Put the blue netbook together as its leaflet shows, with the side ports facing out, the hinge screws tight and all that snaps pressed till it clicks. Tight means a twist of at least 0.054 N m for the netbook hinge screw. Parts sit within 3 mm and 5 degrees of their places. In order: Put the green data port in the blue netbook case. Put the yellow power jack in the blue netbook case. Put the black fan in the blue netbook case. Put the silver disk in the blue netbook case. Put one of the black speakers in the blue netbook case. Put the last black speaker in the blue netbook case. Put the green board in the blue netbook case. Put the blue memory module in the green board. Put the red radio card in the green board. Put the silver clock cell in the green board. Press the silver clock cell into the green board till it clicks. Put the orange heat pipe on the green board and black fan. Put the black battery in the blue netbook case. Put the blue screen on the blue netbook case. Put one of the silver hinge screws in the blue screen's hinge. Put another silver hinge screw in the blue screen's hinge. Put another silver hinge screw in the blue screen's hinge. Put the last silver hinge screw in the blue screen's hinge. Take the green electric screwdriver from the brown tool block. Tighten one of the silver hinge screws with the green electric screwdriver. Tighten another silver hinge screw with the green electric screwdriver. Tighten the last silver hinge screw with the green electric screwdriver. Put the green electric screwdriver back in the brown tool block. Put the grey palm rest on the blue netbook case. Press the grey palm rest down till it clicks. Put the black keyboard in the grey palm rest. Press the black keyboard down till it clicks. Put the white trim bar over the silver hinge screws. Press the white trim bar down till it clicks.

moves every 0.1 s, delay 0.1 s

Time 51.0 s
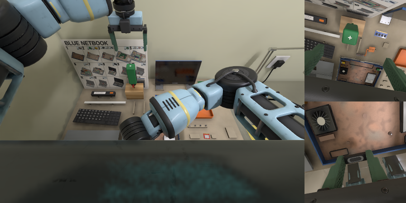C554 R488634280501600500600499503039e557564311 L479571370500600500600500502110e430528311 E500554

R486512498
R496509499
R499503500
hold
hold
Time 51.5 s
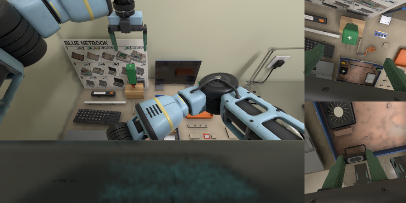C554 R480638279500600501600500503039e549568308 L479571370500600500600500502110e430528311 E500554

R500508500
R501516501500500499500
R501518501
R500513501
R500507500
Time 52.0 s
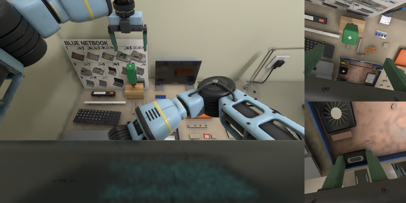C554 R480644280501600501600499503039e549570307 L479571370500600500600500502110e430528311 E500554

hold
hold
R501501500500500500514
R501501500500500500505
hold
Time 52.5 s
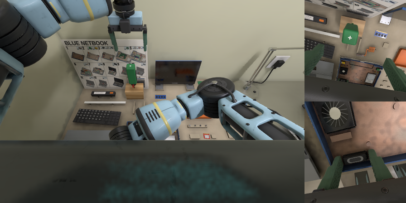C554 R480645279501600501600499503053e549571307 L479571370500600500600500502110e430528311 E500554

hold
R499495500
R499486500
R506478501
R517474502
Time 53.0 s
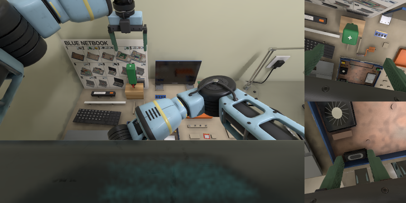C554 R480641279501600501600499503044e549570308 L479571370500600500600500502110e430528311 E500554

R531478504
R544489506
R552497507
R554500507
R555500507
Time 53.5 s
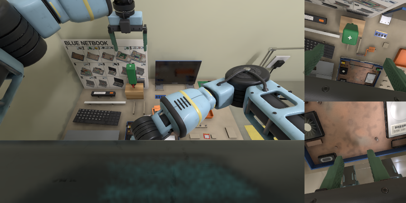C554 R501634282501600501600499503044e567563311 L479571370500600500600500502110e430528311 E500554

R555500507
R555501508
R555501507500500500500
R555500508
R555500507e555484471
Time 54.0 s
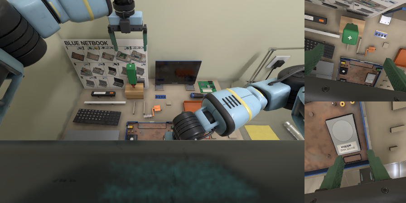C554 R530634286500600500600500503044e598558305 L479571370500600500600500502110e430528311 E500554

R554500507e552483467
R555501507e551485460
R553502507e546488457
R550505507e539490457
R539508505
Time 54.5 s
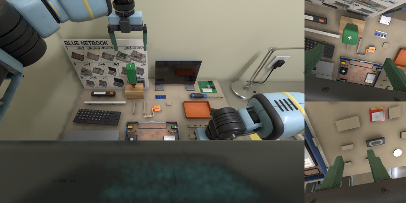C554 R558634290500600500600500503044e627549286 L479571370500600500600500502110e430527311 E500554

R524510503
R511510501
hold
hold
hold
